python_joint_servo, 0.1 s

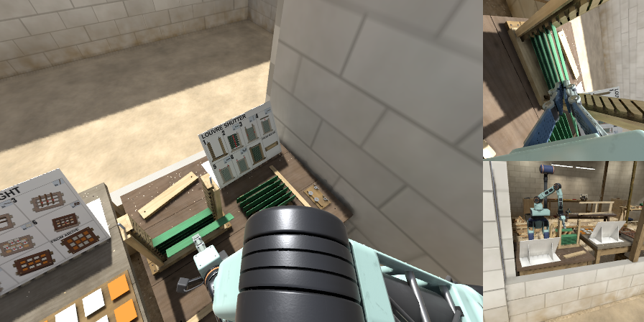R joints -49 51 2 125 55 -51 84, 479 274 231, 79 -2 -61, 61 0 79, 4. Torso joints 454. Base. Camera 225 285 948, 50 -34 -79, -55 -83 1
arm.servo_j([-0.853, 0.886, 0.033, 2.182, 0.951, -0.886, 1.466])
arm.gripper.move(0.004)
torso.move(0.454)
base.move(0.000, 0.000, 0.000)

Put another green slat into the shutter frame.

arm.servo_j([-0.928, 0.932, 0.042, 2.129, 1.009, -1.001, 1.474])
arm.gripper.move(0.000)
